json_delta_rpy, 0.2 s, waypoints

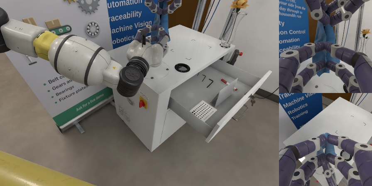R 878 135 1222, 70 10 -71, 15 -99 0, 0, tips 29 -7 235, 29 17 235, -29 11 236, -29 -8 236. L 847 142 1096, 99 -8 10, -8 -100 0, 0, tips 30 7 235, 29 -12 236, -29 -11 236, -29 14 235. Camera 149 23 1405, 67 20 -71, 29 -96 0

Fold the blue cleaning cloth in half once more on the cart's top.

{"right": {"position": {"x": 10.9, "y": -15.5, "z": 2.0}, "rotation": {"roll": 0.4, "pitch": -0.2, "yaw": 6.4}, "thumb": {"thumb_x": 0.2, "thumb_y": 15.6, "thumb_z": -7.7}, "index": {"index_x": 0.0, "index_y": -23.0, "index_z": -9.9}, "middle": {"middle_x": 0.0, "middle_y": -22.6, "middle_z": -10.6}, "ring": {"ring_x": 0.0, "ring_y": 23.6, "ring_z": -11.8}}, "left": {"position": {"x": 30.8, "y": 71.8, "z": 20.0}, "rotation": {"roll": 0.3, "pitch": 5.3, "yaw": -17.9}, "thumb": {"thumb_x": 0.0, "thumb_y": -15.8, "thumb_z": -7.5}, "index": {"index_x": 0.0, "index_y": 23.5, "index_z": -10.5}, "middle": {"middle_x": 0.0, "middle_y": 23.7, "middle_z": -10.8}, "ring": {"ring_x": 0.0, "ring_y": -22.7, "ring_z": -9.8}}}
